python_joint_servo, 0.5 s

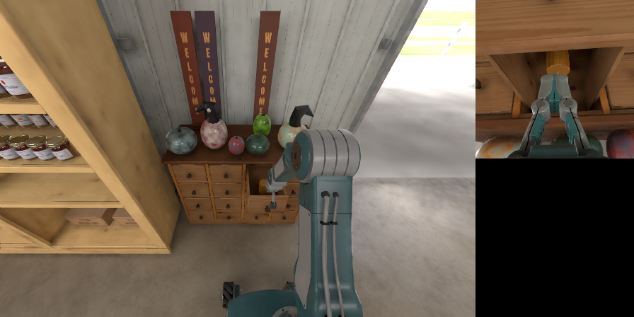R joints 1 35 115 -1 7 2, 549 -5 804, 38 -1 -92, 2 100 0, 0. Base. Head 0 42. Camera 26 155 1490, 74 0 -67, 0 -100 0
arm.servo_j([0.010, 0.619, 2.008, -0.019, 0.118, 0.033])
arm.gripper.move(0.000)
base.move(0.000, 0.000, 0.000)
head.move(-0.001, 0.732)

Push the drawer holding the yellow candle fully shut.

arm.servo_j([0.010, 0.623, 2.306, 0.000, -0.211, 0.013])
head.move(0.001, 0.733)
